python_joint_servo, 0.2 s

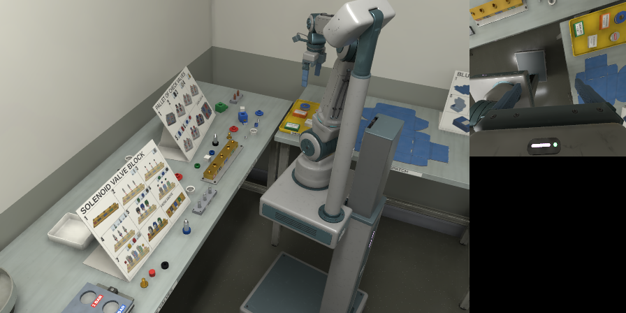R joints 19 -14 -31 117 -7 75 -48, 227 -260 400, 0 0 -100, 0 -100 0, 110. Torso joints 611. Base. Camera -354 1191 1148, 44 -67 -60, -83 -55 1
arm.servo_j([0.333, -0.242, -0.547, 2.043, -0.130, 1.308, -0.833])
arm.gripper.move(0.110)
torso.move(0.611)
base.move(0.000, 0.000, 0.000)

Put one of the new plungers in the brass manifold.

base.move(0.000, 0.000, 0.064)
